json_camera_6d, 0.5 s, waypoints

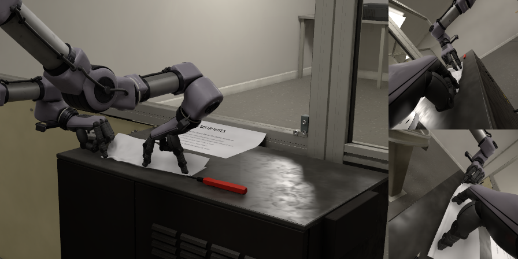R -74 90 1649, 0 94 35, -86 -18 48, 96, tips 15 -12 123, 26 102 126, 5 106 125, -11 40 66, -27 38 60. L -241 65 1752, 50 86 -4, -74 46 50, 0, tips 21 -44 80, 20 -48 125, 5 -43 74, -11 -40 66, -27 -38 60. Base. Camera 515, 1 -97 -25
{"right": {"position": [-0.074, 0.090, 1.649], "rotation": [-0.517, 0.297, -0.803, -0.856, -0.184, 0.483], "gripper": 0.096, "thumb": [0.015, -0.012, 0.123], "index": [0.026, 0.102, 0.126], "middle": [0.005, 0.106, 0.125], "ring": [-0.011, 0.040, 0.066], "little": [-0.027, 0.038, 0.060]}, "left": {"position": [-0.241, 0.065, 1.752], "rotation": [-0.450, 0.219, -0.866, -0.737, 0.457, 0.498], "gripper": 0.000, "thumb": [0.021, -0.044, 0.080], "index": [0.020, -0.048, 0.125], "middle": [0.005, -0.043, 0.074], "ring": [-0.011, -0.040, 0.066], "little": [-0.027, -0.038, 0.060]}, "base": [0.000, 0.000, 0.000]}

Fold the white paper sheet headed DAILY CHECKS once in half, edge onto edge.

{"right": {"position": [-0.076, 0.095, 1.648], "rotation": [-0.496, 0.293, -0.817, -0.868, -0.155, 0.471], "gripper": 0.096, "thumb": [0.015, -0.013, 0.123], "index": [0.026, 0.106, 0.124], "middle": [0.005, 0.107, 0.125], "ring": [-0.011, 0.040, 0.066], "little": [-0.027, 0.037, 0.060]}, "left": {"position": [-0.242, 0.065, 1.752], "rotation": [-0.442, 0.218, -0.870, -0.747, 0.448, 0.492], "gripper": 0.000, "thumb": [0.021, -0.044, 0.080], "index": [0.021, -0.044, 0.124], "middle": [0.005, -0.043, 0.074], "ring": [-0.011, -0.040, 0.066], "little": [-0.027, -0.038, 0.060]}, "base": [0.000, 0.000, 0.000]}
